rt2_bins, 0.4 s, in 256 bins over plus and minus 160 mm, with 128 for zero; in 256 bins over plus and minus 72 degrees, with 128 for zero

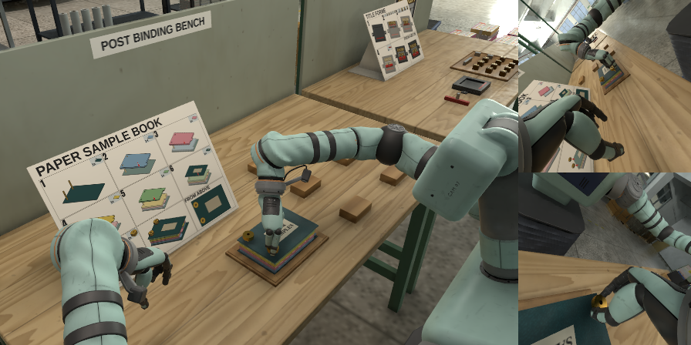R 522 15 69, 1 0 -100, -60 80 0, 10, tips 12 24 105, 13 55 105, 6 38 52. L 564 286 129, 0 0 -100, -26 97 0, 29, tips 12 -11 105, 13 -67 105, 5 -37 62. Base. Camera 98 558 711, 54 -63 -55, -75 -66 1

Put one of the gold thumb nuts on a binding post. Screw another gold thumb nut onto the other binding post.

0 128 128 124 128 128 112 255 128 128 128 128 128 128 128 128 128 128 128 128 128 128 128 164 128 128 128 128 128 128 128 128 128 128 128 128
